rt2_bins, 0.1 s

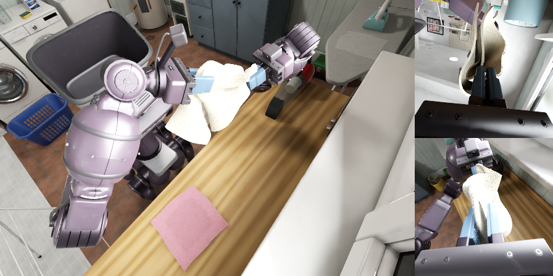R 617 48 516, 38 81 -45, 91 -42 0, 12. L 663 168 452, -28 -93 -25, 96 -29 -2, 3. Camera 879 -204 820, -43 37 -82, 76 64 -11

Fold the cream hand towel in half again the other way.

0 128 134 121 131 126 127 229 127 134 132 140 126 135 246
